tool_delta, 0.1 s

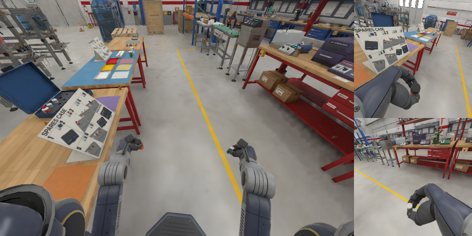R 267 507 293, -28 74 61, 91 0 42, 9, tips 15 34 124, 24 59 125, 7 57 125, -10 43 56, -22 42 50. L -195 508 329, 41 71 58, 82 0 -57, 22, tips 15 -29 124, 23 -66 125, 6 -65 125, -10 -43 56, -22 -42 51. Base. Head 5 45. Camera 700, 0 71 71, 100 0 0

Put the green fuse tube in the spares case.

R500500501500500500491t504515495i497489496m500496498r500500500l501500500 L500499500500500500485t502481494i498511497m500508497r500500500l501501501 B515501503
